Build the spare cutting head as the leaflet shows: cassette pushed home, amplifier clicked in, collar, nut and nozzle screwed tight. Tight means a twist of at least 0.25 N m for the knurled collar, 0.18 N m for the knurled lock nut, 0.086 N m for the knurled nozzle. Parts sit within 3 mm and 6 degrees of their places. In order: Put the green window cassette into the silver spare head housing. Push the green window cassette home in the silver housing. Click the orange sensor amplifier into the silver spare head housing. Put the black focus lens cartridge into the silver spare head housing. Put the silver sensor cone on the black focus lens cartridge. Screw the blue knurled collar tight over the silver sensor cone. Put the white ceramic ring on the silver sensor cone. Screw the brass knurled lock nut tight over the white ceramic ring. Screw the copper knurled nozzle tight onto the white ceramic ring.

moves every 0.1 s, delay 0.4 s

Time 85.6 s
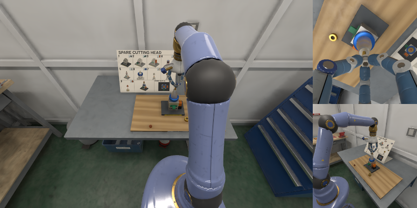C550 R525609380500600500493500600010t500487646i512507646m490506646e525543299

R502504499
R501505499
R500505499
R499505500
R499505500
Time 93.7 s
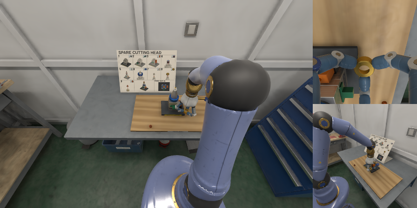C550 R541640363500600501455501411025t500478632i518510632m483510631e534539291

R480460523499485500500t500505498i494496497
R475478528499485501500
R479497524500489501500
R487509515500494500500
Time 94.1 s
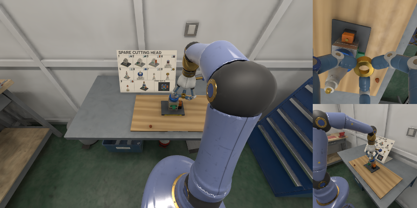C550 R534616370501600501475501403025t500478632i518509632m483509631e534539290

R495509506
R498504502
hold
hold
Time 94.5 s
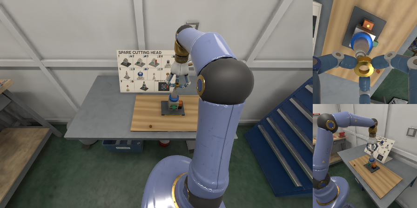C550 R525612379500600500491500400025t500478632i518510632m483509631e531542299

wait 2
R500502499502500499500
R500506499503500497500
R500508499
R500509500
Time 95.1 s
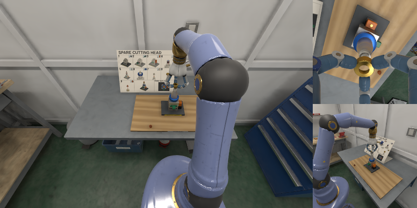C550 R525613380500600500492500400025t500478632i518510632m483509631e531543299

R501508500
R501507499t500505497i495495496m504497498
R500506499
R500504500
